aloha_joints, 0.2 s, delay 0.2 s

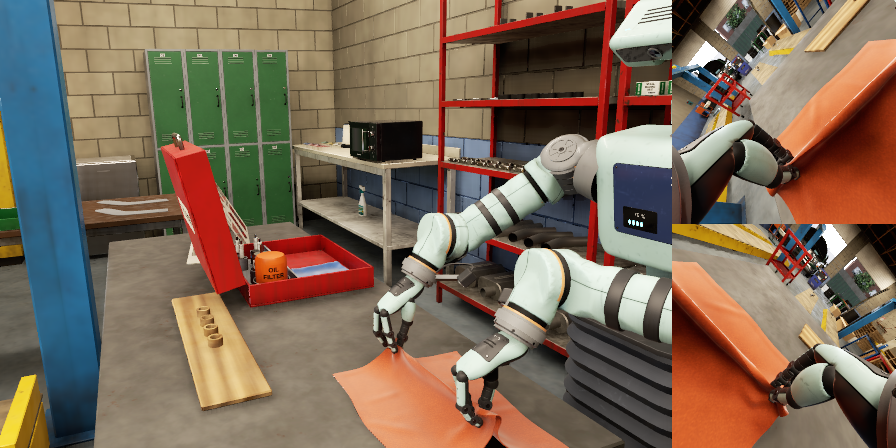R joints 52 34 -38 104 60 -109 89, 552 -118 47, 0 0 -100, 100 -1 0, 0, tips 12 32 105, 18 43 106, 3 41 105. L joints 67 45 -60 104 66 -95 99, 554 105 47, 0 0 -100, -100 1 0, 0, tips 13 -30 105, 18 -41 105, 4 -40 105. Torso joints 230. Base. Camera 940 619 448, -36 -91 -22, -93 37 -3
[1.167, 0.777, -1.052, 1.811, 1.149, -1.657, 1.732, 0.00, 0.013, -0.030, 0.105, 0.018, -0.041, 0.105, 0.004, -0.040, 0.105, 0.902, 0.590, -0.668, 1.820, 1.054, -1.909, 1.561, 0.00, 0.012, 0.032, 0.105, 0.018, 0.043, 0.106, 0.003, 0.041, 0.105, 0.230, 0.000, 0.000, 0.000]

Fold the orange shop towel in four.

[1.246, 0.785, -1.014, 1.787, 1.260, -1.719, 1.724, 0.00, 0.014, -0.044, 0.101, 0.017, -0.034, 0.102, 0.004, -0.036, 0.103, 0.984, 0.596, -0.618, 1.798, 1.167, -1.992, 1.560, 0.00, 0.013, 0.046, 0.101, 0.017, 0.034, 0.102, 0.003, 0.038, 0.103, 0.230, 0.000, 0.000, 0.000]
